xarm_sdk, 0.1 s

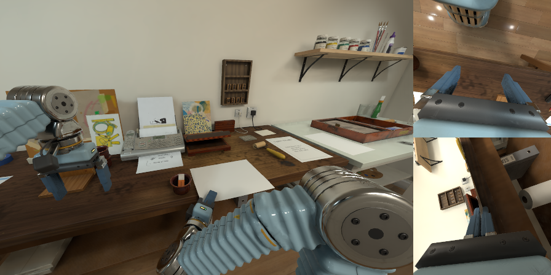R 406 -150 5, 80 -59 -10, 0 17 -99, 6. L 425 203 119, 0 0 -100, 0 100 0, 94. Camera 61 -26 390, 88 -26 -40, -29 -96 0
right.set_servo_cartesian([405.8, -150.3, 5.1, -96.0, 7.7, -127.4])
right.set_gripper_position(56)
left.set_servo_cartesian([424.6, 203.1, 119.0, -180.0, -0.1, -180.0])
left.set_gripper_position(850)

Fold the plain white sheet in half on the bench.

right.set_servo_cartesian([405.8, -150.3, 5.1, -96.0, 7.8, -127.4])
right.set_gripper_position(29)
left.set_servo_cartesian([424.5, 203.1, 119.1, -180.0, -0.1, -180.0])
